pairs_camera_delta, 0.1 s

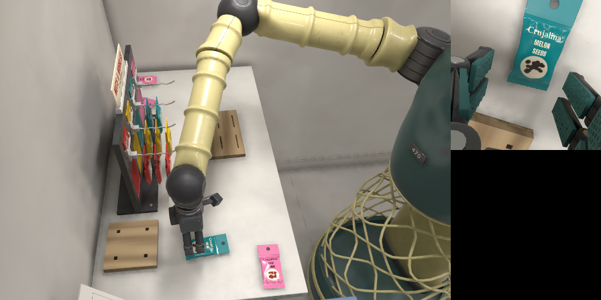R -87 228 975, 0 66 75, 18 74 -65, 74. Base. Camera 951, 0 -66 -75

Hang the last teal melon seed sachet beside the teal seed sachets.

position x=+4 y=+2 z=+1 rotation rx=+0.0 ry=-0.2 rz=-0.1
